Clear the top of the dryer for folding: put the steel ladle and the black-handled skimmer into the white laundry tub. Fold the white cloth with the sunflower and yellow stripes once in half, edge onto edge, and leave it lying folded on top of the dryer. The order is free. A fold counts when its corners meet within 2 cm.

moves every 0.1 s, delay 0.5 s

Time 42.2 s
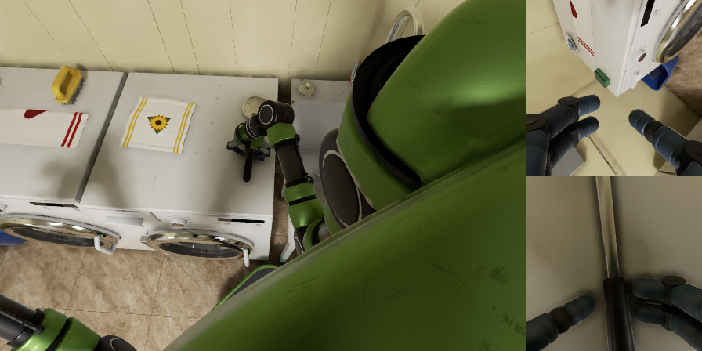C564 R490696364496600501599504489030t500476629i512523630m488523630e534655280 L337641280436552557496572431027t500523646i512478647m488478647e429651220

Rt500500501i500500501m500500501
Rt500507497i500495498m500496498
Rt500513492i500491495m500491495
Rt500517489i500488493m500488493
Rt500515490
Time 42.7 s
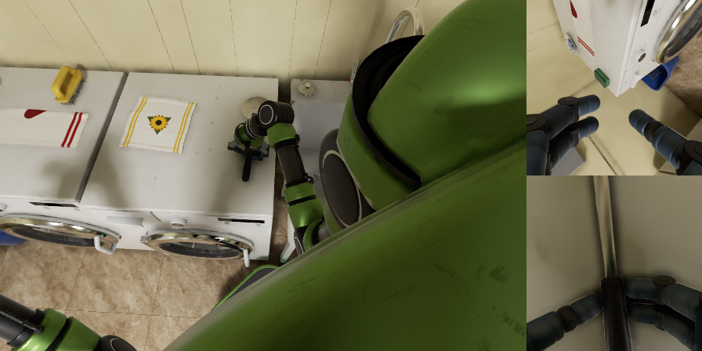C564 R490696364496600501599504489018t500482629i512516630m488517630e534655279 L337641280436552557496572431027t500523646i512478647m488478647e430651220

Ri500488495m500488495
Rt500514492
hold
hold
R501500499
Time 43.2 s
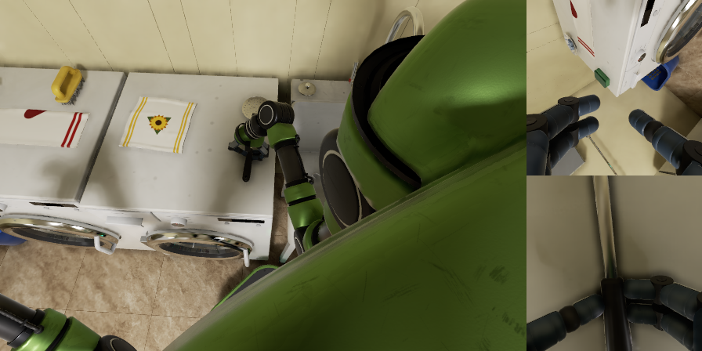C564 R490697364496600501599504489014t500484627i512515629m488516629e534655279 L337641280436552557496572431027t500523646i512478647m488478647e430651220

R501496499
R501493499
R501490500
R500488500i500487493m500487493
R500487500
R500490499
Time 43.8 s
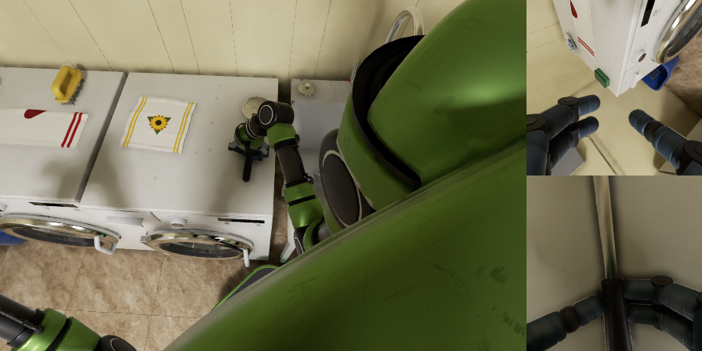C564 R490697364497600501599503489014t500484627i512515629m488516629e534655279 L337641280436552557496572431027t500523646i512478647m488478647e430651220

hold
hold
hold
R502493499
R505486498
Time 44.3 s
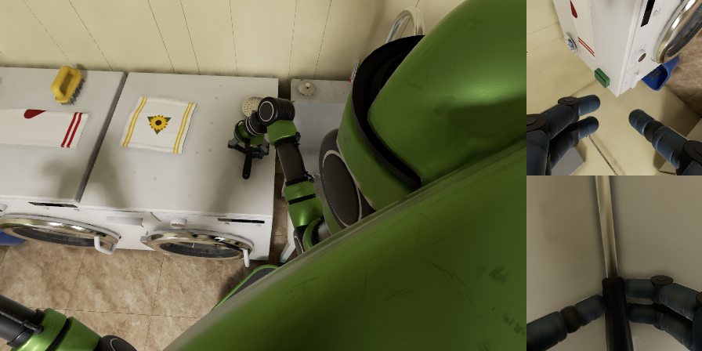C564 R490693363496600501599504489014t500485627i512515631m488516630e534655280 L337641280436552557496572431027t500523646i512478647m488478647e430651220

R508480498501500500500t500513493i500486491
R513478496502501500500
R519479494
R526481492502502500500
R534485490503502499500
R542489488504503499500
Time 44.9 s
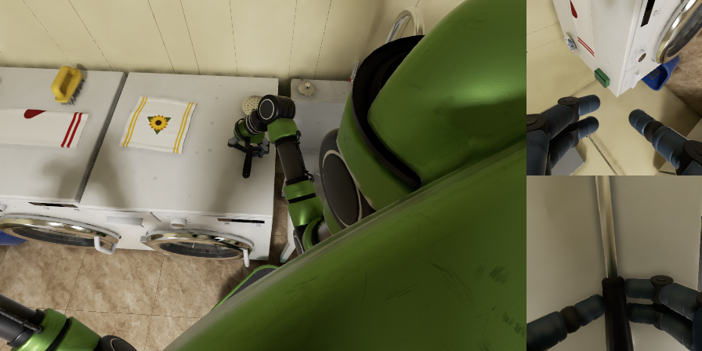C564 R491690363496600500599504489014t500485627i512515631m488516630e534655280 L337641280436552557496572431027t500523646i512478647m488478647e430651220

R549494486504503499500
R553498485504503499500
R555504484504502498500
R555509485504502497500t500512494m500486493
R555514485504502497500
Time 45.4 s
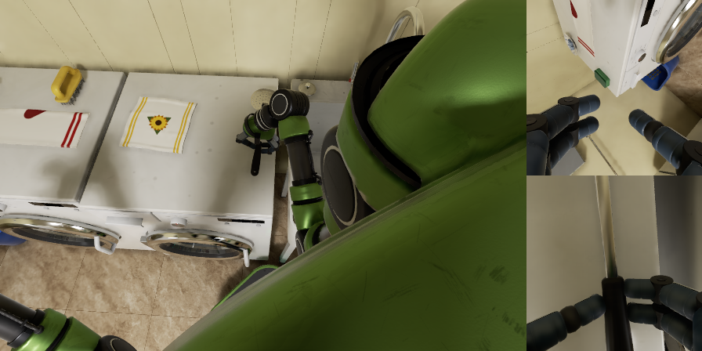C564 R499682361496600503599504487014t500485627i512515630m488516630e535655277 L337641280436552557496572431027t500523646i512478647m488478647e430651220

R554518485503501497500
R553522486503500496500
R551527486502499496500
R548532488501498496500
R546536489500497496500
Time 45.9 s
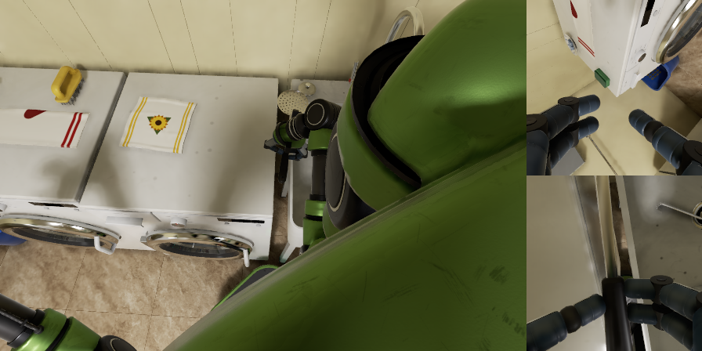C564 R521682355498600509599504484014t500485627i512515630m488516630e533654265 L337641280436552557496572431027t500523646i512478647m488478647e429651220

R543539490500495495500
R542540491499493495500
R540542492499491496500
R539543494498490496500
R538544496498488496500
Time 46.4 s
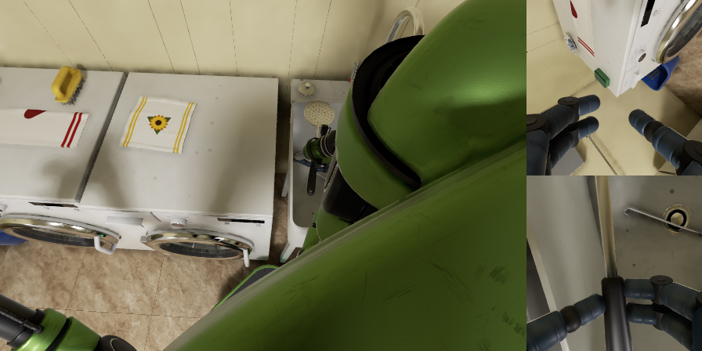C564 R544692349502599513599500484014t500485628i512515630m488516630e528653261 L337641280436552557496572431027t500523646i512478647m488478647e429651220

R538544497498487496500
R538544499498484496500
R540542501498482496500
R542538504498479496500
R545534507497476496500
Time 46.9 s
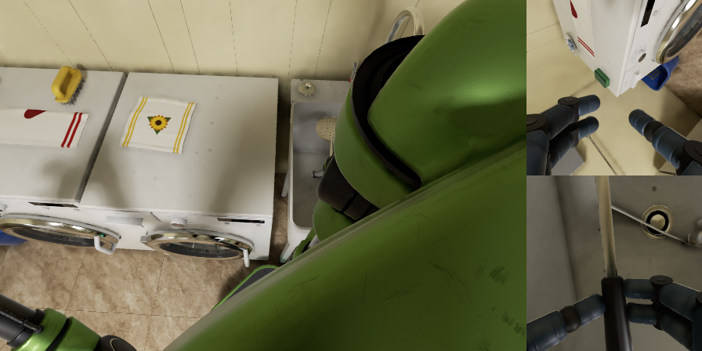C564 R561709346506599512600495494014t500485628i512515630m488516630e527654267 L337641280436552557496572431027t500523646i512478647m488478647e429651220

R547527511497473496500
R549519516498471496500
R549509520498470497500
R548499524498470497500
R545490526498472497500
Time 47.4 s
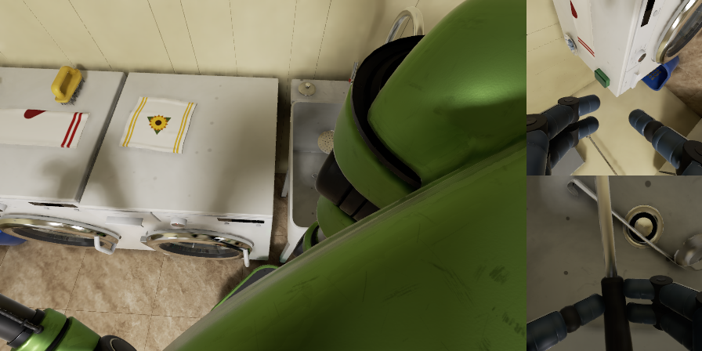C564 R578728346508599511598490518014t500484628i512515630m488516630e536655279 L337641280436552557496572431027t500523646i512478647m488478647e429651220

R540484526499474498500
R535481525500477498500
R531480525500479499500
R529481524500481499500
R527484523500483499500
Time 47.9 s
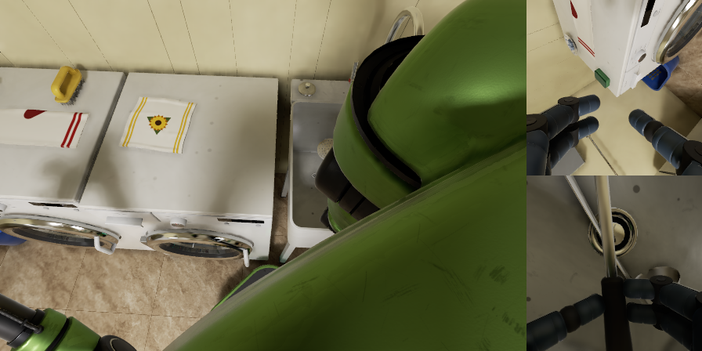C564 R599737353508599511581487557014t500484628i512515630m488516630e553651297 L337641280436552557496572431027t500523646i512478647m488478647e429651220

R524492521500485499500
R521500519500487499500t500512494i500486490
R515510514500490499500
R509516509500494499500
R504513503
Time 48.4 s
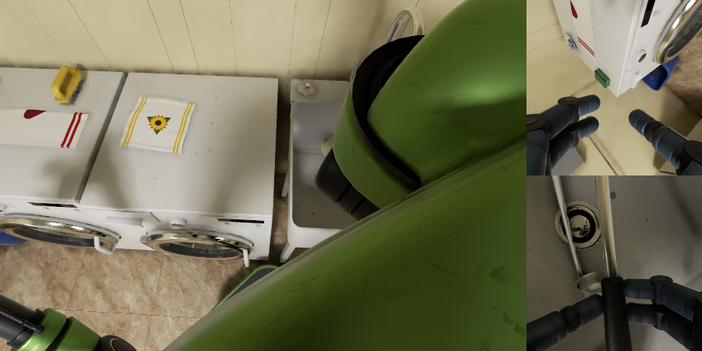C564 R614730364506599512556486582014t500484628i512515630m488516630e566643311 L337641280436552557496572431027t500523646i512478647m488478647e429651220

R501506500500499500500
hold
hold
R500498499
hold
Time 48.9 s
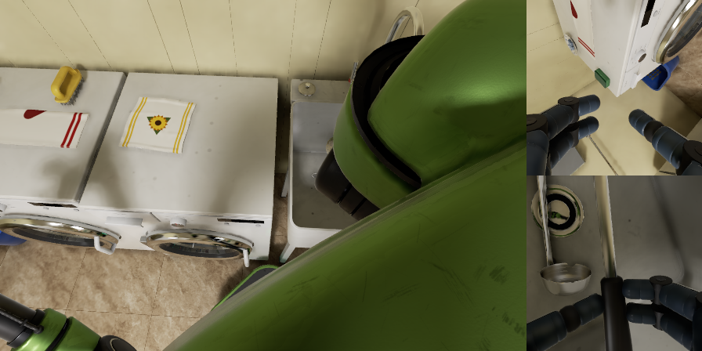C564 R622731372505599513540486591014t500484628i512514629m488515630e577630324 L337641280436552557496572431027t500523646i512478647m488478647e429651220

Rt500514493i500488493
hold
hold
hold
R495501500
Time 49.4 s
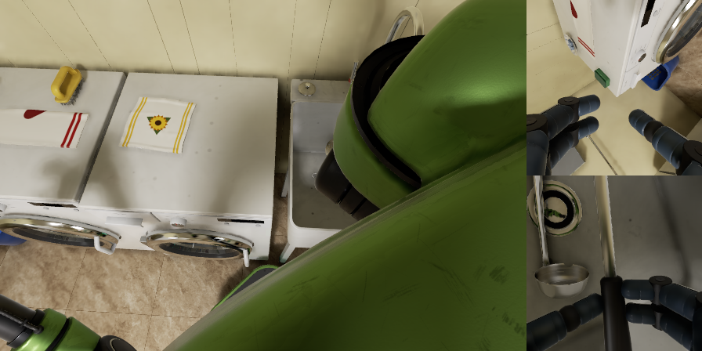C564 R623733372505599513539486591014t500484629i512514629m488515629e580626328 L337641280436552557496572431027t500523646i512478647m488478647e429651220

R491503501
R487504502
R487504502
R491502502
hold
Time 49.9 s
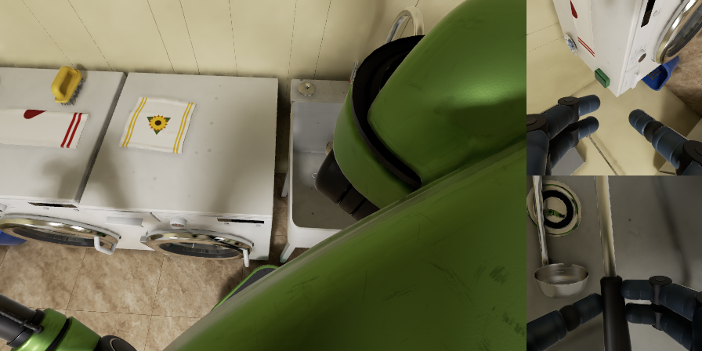C564 R623733372505599513539486591014t500483629i512514629m488515629e580625328 L337641280436552557496572431027t500523646i512478647m488478647e429651220

hold
hold
hold
hold
R499498498t500515491m500488493
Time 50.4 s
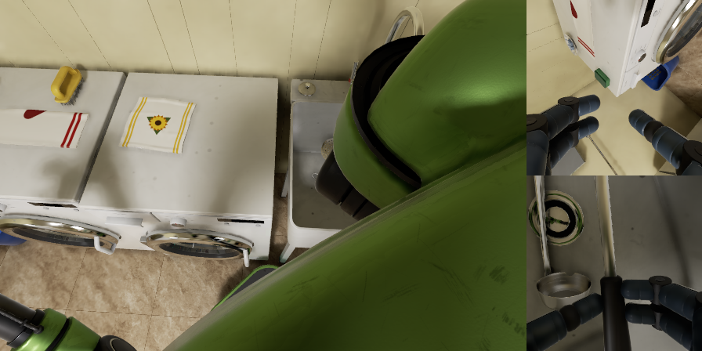C564 R618735373505599513539486591014t500483629i512514629m488515629e577627328 L337641280436552557496572431027t500523646i512478647m488478647e429651220

R499497498
hold
hold
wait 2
R500500499e500501500 L500501498
R500505499e500507500 L500506498e500506500
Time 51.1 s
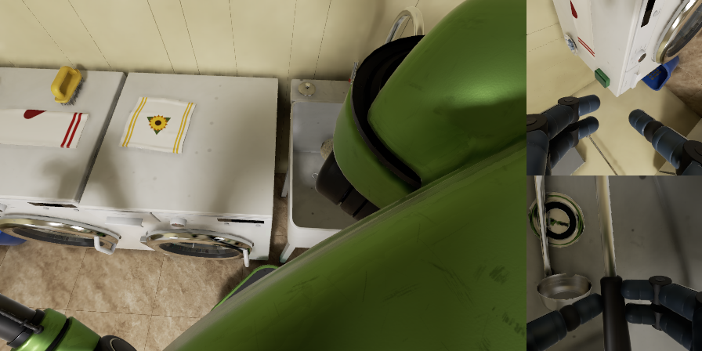C564 R618735373505599513539486591014t500483629i512514629m488515629e577628328 L337641280436552557496572431027t500523646i512478647m488478647e429651220

R500512499i500489494e499514500 L500513498e500514500
R499520499e500520501 L500521499e500521500
R500527499e506515507 L500528499e501525499
R500532499e513506515 L500533499e503527498
R500530499e510512511 L500531498e502528499
R500528499e506517507 L500529498e501528499
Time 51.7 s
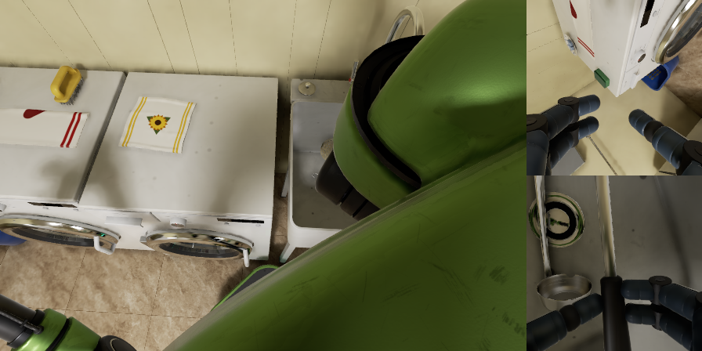C564 R618735373505599513539486591014t500483629i512514629m488515629e576628327 L337641280436552557496572431027t500523646i512478647m488478647e429650220

R500526499e500527501 L500527498e500527500
R500526499e501526501 L500528498e500527500
R499526499e499529499 L500527499e499527501
R500526499e499529499 L500526499e499527501
R500526499e499529499 L500526499e499527501
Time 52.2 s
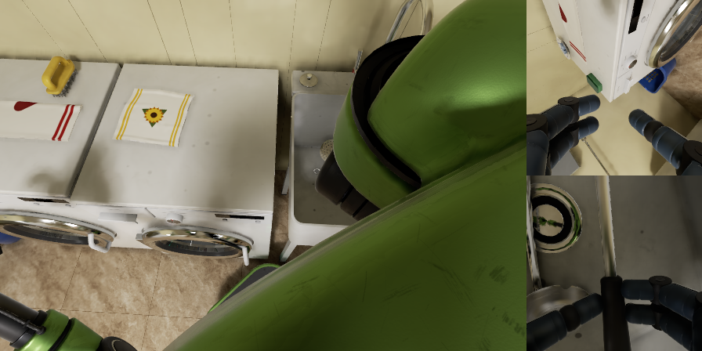C564 R618737373505599513539486591014t500483629i512514629m488515629e579623330 L337642280436552557496572431027t500523646i512478647m488478647e430650219

R500526499e500527500 L500527498e500527500
R500525499t500515490i500489495m500489494e499529499 L499526498e500527500
R500521499e491542489 L499523498e498526502
R500514499e488541486 L500516499e497520503
hold
